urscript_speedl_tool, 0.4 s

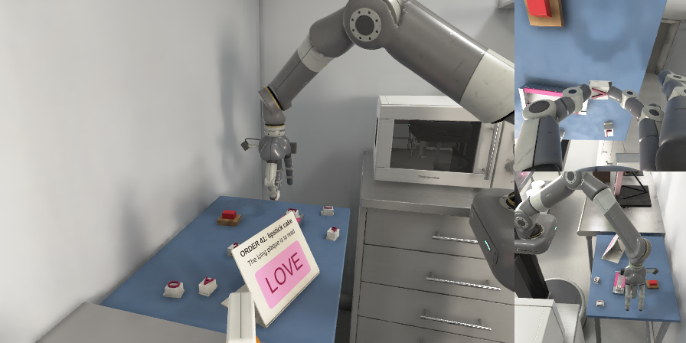R 48 371 993, 0 100 3, 27 -3 96, 24, tips 0 -26 175, 30 95 176, 0 21 177, -30 94 177. Base. Camera 454, -1 30 95, 100 2 0

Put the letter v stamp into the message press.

speedl(in_tool([-0.055, -0.004, -0.001, 0.00, -0.04, 1.27]), a=5)
rq_move(240)
set_thumb([0.000, 0.000, 0.000])
set_index([0.000, 0.000, 0.000])
set_middle([0.000, 0.000, 0.000])
set_ring([0.000, 0.000, 0.000])
set_base([0.000, 0.000, 0.000])
